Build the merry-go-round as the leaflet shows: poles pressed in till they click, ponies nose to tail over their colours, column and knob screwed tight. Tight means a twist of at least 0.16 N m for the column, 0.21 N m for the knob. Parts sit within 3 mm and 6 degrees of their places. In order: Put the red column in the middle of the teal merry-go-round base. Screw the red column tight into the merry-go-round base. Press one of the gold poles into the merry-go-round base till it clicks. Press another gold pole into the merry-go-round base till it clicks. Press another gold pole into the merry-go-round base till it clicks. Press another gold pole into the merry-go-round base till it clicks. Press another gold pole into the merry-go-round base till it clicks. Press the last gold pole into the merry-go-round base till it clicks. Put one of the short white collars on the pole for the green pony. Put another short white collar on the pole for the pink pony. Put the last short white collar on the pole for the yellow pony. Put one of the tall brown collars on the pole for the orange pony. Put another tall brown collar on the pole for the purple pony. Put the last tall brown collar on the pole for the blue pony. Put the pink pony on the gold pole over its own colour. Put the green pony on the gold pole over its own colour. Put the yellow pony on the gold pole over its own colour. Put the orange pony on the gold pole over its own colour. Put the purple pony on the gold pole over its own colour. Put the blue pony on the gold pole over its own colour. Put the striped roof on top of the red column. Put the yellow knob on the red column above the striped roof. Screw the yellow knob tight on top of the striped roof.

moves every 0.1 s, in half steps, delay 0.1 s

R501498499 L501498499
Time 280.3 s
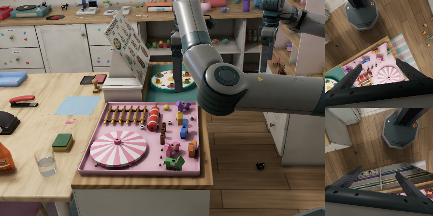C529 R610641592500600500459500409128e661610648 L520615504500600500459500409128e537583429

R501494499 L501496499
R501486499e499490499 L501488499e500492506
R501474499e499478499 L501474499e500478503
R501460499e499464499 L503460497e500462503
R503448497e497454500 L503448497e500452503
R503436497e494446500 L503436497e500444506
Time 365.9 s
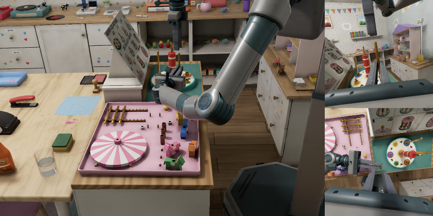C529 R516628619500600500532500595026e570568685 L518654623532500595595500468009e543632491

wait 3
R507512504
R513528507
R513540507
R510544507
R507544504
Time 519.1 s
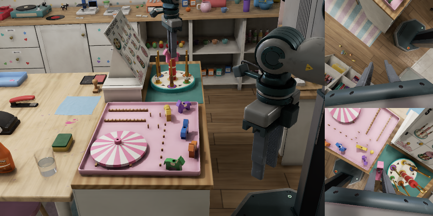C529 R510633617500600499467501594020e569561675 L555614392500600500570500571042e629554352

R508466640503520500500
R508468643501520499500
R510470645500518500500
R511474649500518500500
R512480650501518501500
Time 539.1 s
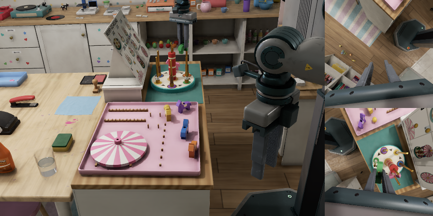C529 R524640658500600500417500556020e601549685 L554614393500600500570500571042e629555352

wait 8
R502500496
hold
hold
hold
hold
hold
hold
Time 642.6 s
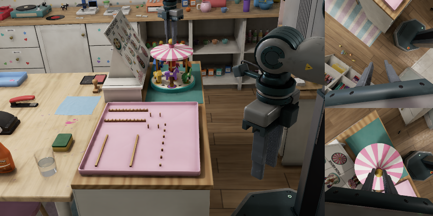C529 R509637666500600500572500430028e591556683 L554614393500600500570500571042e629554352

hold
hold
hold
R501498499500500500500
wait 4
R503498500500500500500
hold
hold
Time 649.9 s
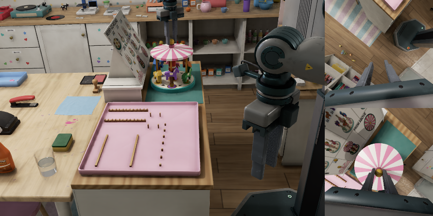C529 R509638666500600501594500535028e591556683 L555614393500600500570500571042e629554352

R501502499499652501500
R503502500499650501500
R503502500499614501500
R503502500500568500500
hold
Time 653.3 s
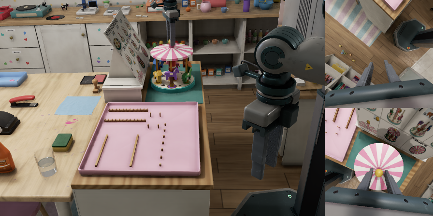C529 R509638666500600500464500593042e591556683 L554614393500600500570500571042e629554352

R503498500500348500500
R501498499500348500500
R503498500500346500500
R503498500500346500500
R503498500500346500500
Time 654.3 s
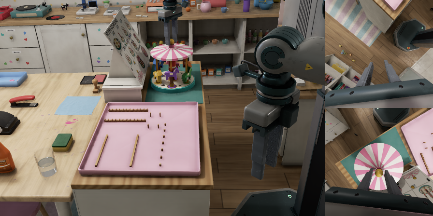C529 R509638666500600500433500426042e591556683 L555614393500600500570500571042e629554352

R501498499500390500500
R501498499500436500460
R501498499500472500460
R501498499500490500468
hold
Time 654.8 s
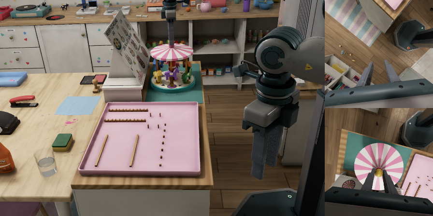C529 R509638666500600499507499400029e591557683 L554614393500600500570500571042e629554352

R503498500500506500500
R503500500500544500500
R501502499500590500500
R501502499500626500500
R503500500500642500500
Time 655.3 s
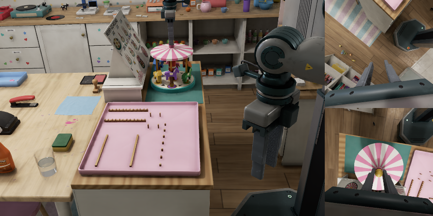C529 R509638666500600499496499400029e591557683 L555614393500600500570500571042e629554352

R503500500500648500500
R503500500500652500500
R503500500500652500500
R503500500500652500500
R503500500500652500500
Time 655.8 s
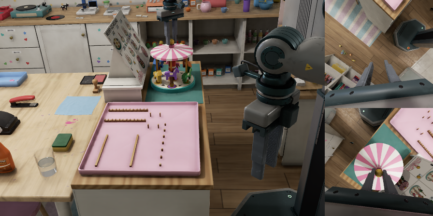C529 R509638666500600500409499458029e591557683 L555614393500600500570500571042e629554352

R503500500500652500500
R503500500500652500500
R503500500500652500500
R503500500500652500500
R503500500499652499500e494500500
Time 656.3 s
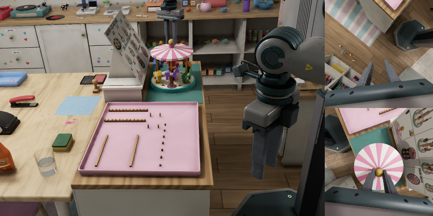C529 R509638666499600500414499550029e591557683 L555614392500600500570500571042e629554352

R503502500499652499500
R503502500499654499500
R503502500500654500500
R503502500500652500500
R503502500500652500500
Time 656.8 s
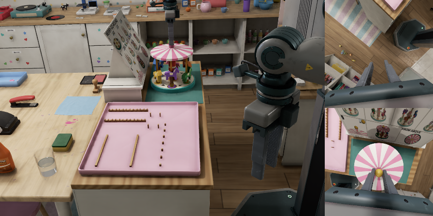C529 R509638666500600500513500599029e591556683 L555614392500600500570500571042e629554352

R503502500500652500500
R503502500500652500500
R503502500500652500500
R503502500500652500500
R503500500500652500500
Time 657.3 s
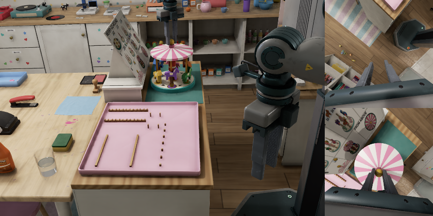C529 R509638666500600500593500537029e591556683 L555614392500600500570500571042e629554352

R503500500500652500500
R503502500500648500500
R503502500500610500500
R503502500500564500500
hold
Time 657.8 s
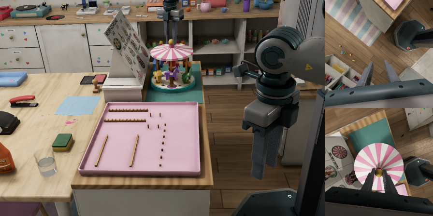C529 R509638666500600500584500446029e591557683 L555614392500600500570500571042e629554352

hold
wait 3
R503498500500500500500
hold
hold
hold
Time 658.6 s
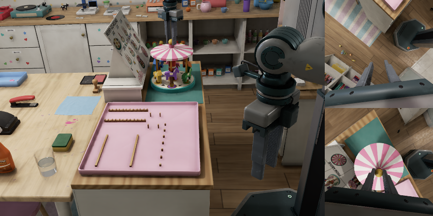C529 R509638666500600500572500431029e591557683 L555614392500600500570500571042e629554352

R503498500500500500514
hold
hold
hold
R500498500500486500500
R500500500500444500500
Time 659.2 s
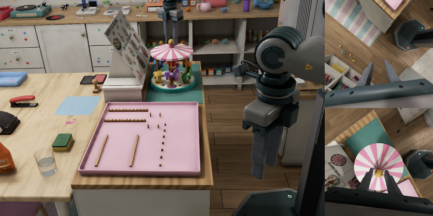C529 R509638666500600500572500431043e591557683 L555614393500600500570500571042e629554352

R500500500500400500500
R503500500500370500500
R503498500500358500500
R501498501499354501500
R500496500499354501500
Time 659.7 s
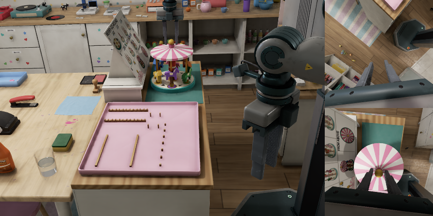C529 R509638666501600500600499498043e591557683 L554614393500600500570500571042e629554352

R500496500499352501500
R501498499501352501500
R501498499501352501500
R501498499500352500500
R501498499500352500500
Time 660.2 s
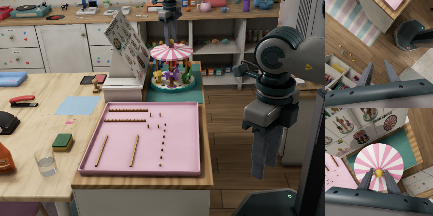C529 R508638666500600500553500585043e591557683 L555614393500600500570500571042e629554352

R501500499500352500500
R501498499500352500500
R503498500500352500500
R503498500500352500500
R503498500500352500500
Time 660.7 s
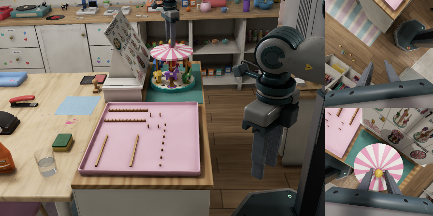C529 R508638666500600501453500589043e591557683 L554614393500600500570500571042e629554352

R503498500500352500500
R503498500500352500500
R503498500500352500500
R503496500500352500500
R503498500500352500500
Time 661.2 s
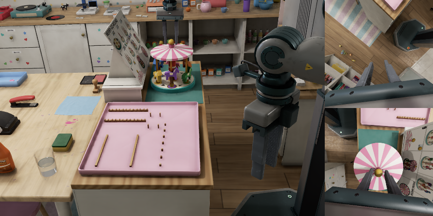C529 R508638666500600500401499515043e591557683 L555614393500600500570500571042e629554352

R503498500500366500500
R501500499500406500500
R501498499500450500460
R501498499500480500460
R501498499500494500471
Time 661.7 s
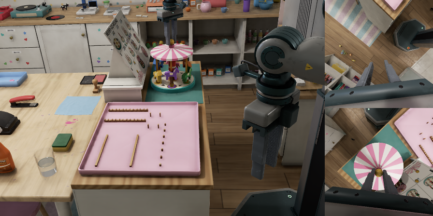C529 R509638666500600500421500438028e591557683 L555614393500600500570500571042e629554352

R501498499
R501498499500514500500
R501500499500556500500
R503500500500600500500
R503500500500630500500
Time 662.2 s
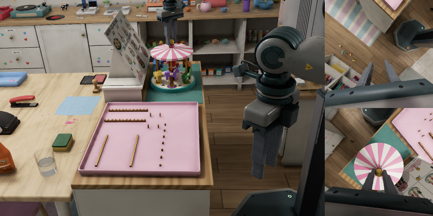C529 R509638666500600500413500451028e591557683 L555614393500600500570500571042e629554352

R501500499500642500500
R501500499500648500500
R501500499500650500500
R501500499500650500500
R500500497500650500500
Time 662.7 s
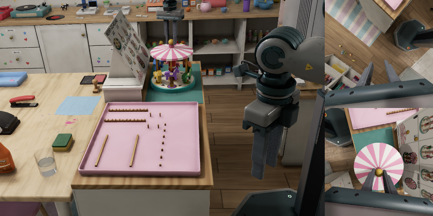C529 R509638666500600500412500547028e591557683 L555614393500600500570500571042e629554352

R499500499500650500500
R500500500499650501500
R500500500499650501500
R500498500499650501500
R500498500500650500500
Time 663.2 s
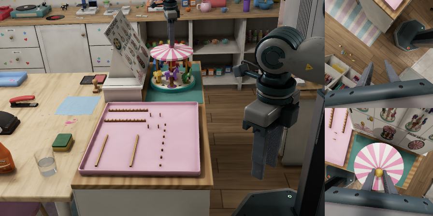C529 R509638666500600500496500600028e591558683 L555614392500600500570500571042e629554352

R500498500500650500500
R500498500501650501500
R500500500501650501500
R500500500501628501500
R500500500500584500500
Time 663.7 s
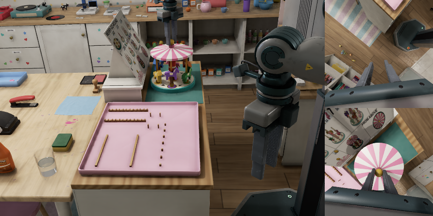C529 R509638666500600500584500553028e591558683 L555614392500600500570500571042e629554352

hold
hold
hold
hold
R503500500500526500500
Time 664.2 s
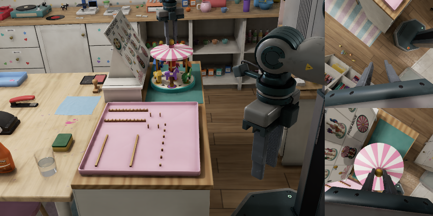C529 R509638666501600500596499530028e591558683 L555614393500600500570500571042e629554352

R501500499501544501500
R501500499500542500500
R501500499500526500500
hold
hold
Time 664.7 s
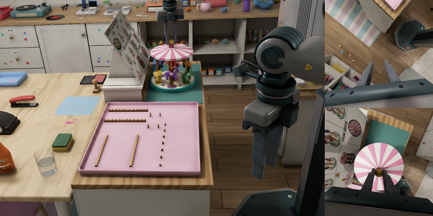C529 R509638666501600500599499510028e591558683 L555614393500600500570500571042e629554352

hold
hold
R501498501500526500500
R501498501500544500500
R501498501500544500500
hold
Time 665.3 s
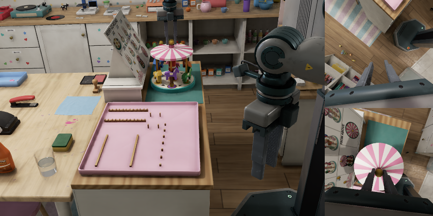C529 R509638666501600500600499499029e591558683 L555614393500600500570500571042e629554352

hold
hold
hold
hold
R501498499501524501500e501492501
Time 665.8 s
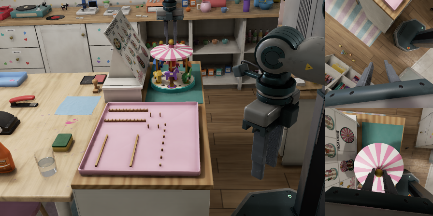C529 R509638666501600500599499488028e591558683 L555614393500600500570500571042e629554352

R501498499501544501500
R501498499501542501500
R501498499499528501500
hold
R501498501
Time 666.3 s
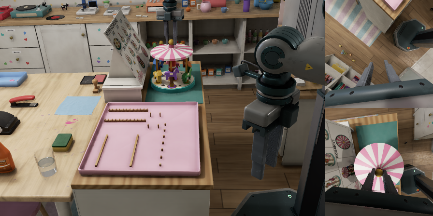C529 R509638665500600500595500468029e591557683 L555614393500600500570500571042e629554352

R501498501500502500500
hold
hold
R501498501500524500500
R503498503500544500500
R503498500500542500500
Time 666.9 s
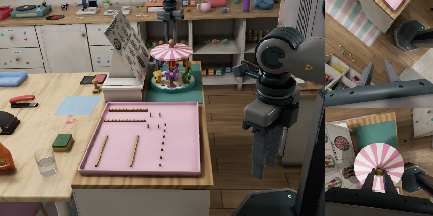C529 R509638666500600500593500462029e591557683 L555614392500600500570500571042e629554352

R503498500
R501498499500512500500
hold
hold
hold
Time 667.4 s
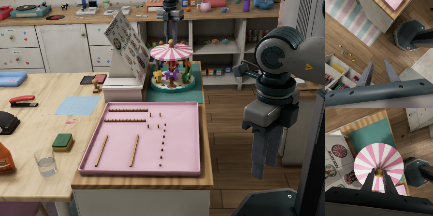C529 R509638666500600500586499448028e591557683 L555614393500600500570500571042e629554352

R501498499500524500500
R500498500500544500500
R500498500500542500500
hold
hold
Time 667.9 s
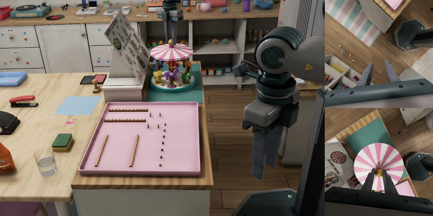C529 R509638666501600500576499436029e591557683 L555614393500600500570500571042e629554352

hold
hold
hold
R501498501501502501514
hold
hold
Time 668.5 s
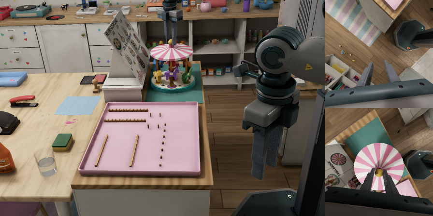C529 R509638666501600500573499432032e591557683 L555614392500600500570500571042e629554352

hold
R504500499500476500500
R504500499500432500500
R503500497500390500500
R503500497500366500500
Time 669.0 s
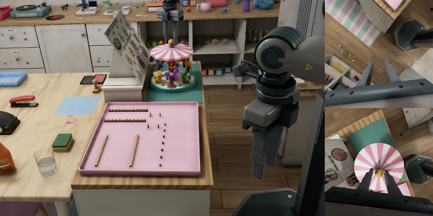C529 R509639666500600500585500448042e591557683 L555614393500600500570500571042e629554352

R503498497500374500500
R504498499500414500500
R503498500500454500460
R503498500500482500460
R503498500500494500490
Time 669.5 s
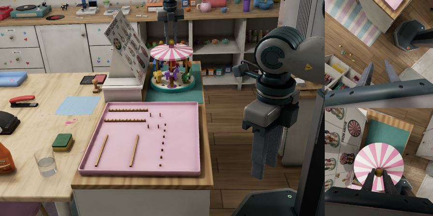C529 R509639665500600500600500509029e591557683 L554614393500600500570500571042e629554352

R503498500500498500490
R503498500500500500490
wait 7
R504498499
hold
hold
R504498499500516500500
R503498500500532500500
R503498500500544500500
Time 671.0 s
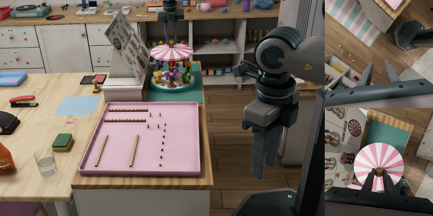C529 R509639665500600500600500508028e591557683 L554614393500600500570500571042e629554352

R504496502500548500500
R503498500500498500500
R503498500500482500500
hold
hold
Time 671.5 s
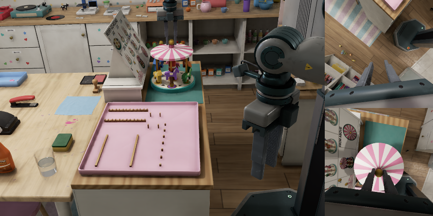C529 R509639666500600500600500496029e591557683 L554614393500600500570500571042e629554352

hold
R503498497500512500500
R503498497500528500500
R504498499500540500500
R503498500500546500500
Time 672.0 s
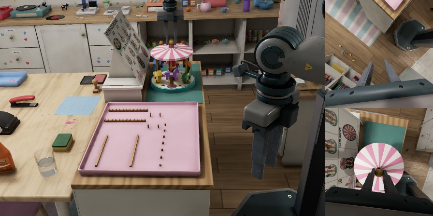C529 R509639665500600500600500492029e591557683 L554614393500600500570500571042e629554352

R504498502500548500500
R504498502500548500500
R503498500500548500500
R503498500500546500500
R503498500500534500500
